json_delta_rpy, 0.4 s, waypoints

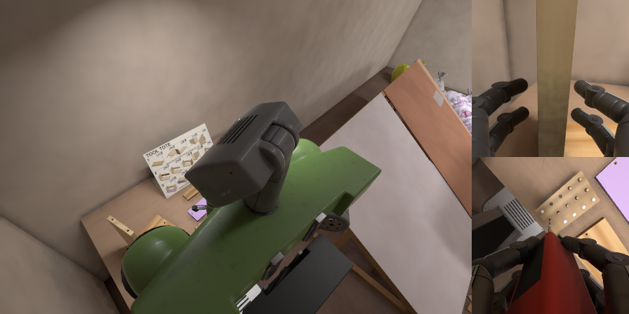R 282 -57 243, -1 -2 -100, 84 -55 1, 21, tips 19 -18 145, 18 19 145, -18 16 145, -18 -16 145. L 465 266 117, 94 35 0, 35 -94 0, 50, tips 18 33 146, 18 -33 147, -18 -33 147, -18 33 147. Base. Camera -104 188 1158, 51 -45 -74, -63 -77 3

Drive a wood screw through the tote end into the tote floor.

{"right": {"position": {"x": 0.2, "y": 0.0, "z": 0.9}, "grip": 0.05, "thumb": {"thumb_x": -2.9, "thumb_y": 33.4, "thumb_z": -18.8}, "index": {"index_x": 5.0, "index_y": -50.0, "index_z": -40.0}, "middle": {"middle_x": 6.0, "middle_y": -46.0, "middle_z": -33.0}, "ring": {"ring_x": 6.0, "ring_y": 47.0, "ring_z": -36.0}}, "left": {"position": {"x": 0.2, "y": 0.0, "z": -0.1}, "grip": 0.30, "thumb": {"thumb_x": 0.0, "thumb_y": -7.1, "thumb_z": 0.0}, "index": {"index_x": 0.0, "index_y": 6.7, "index_z": 0.0}, "middle": {"middle_x": 0.0, "middle_y": 6.7, "middle_z": 0.0}, "ring": {"ring_x": 0.0, "ring_y": -6.7, "ring_z": 0.0}}, "base": {"forward": 0.0, "left": -0.2, "turn_left": 0.0}}
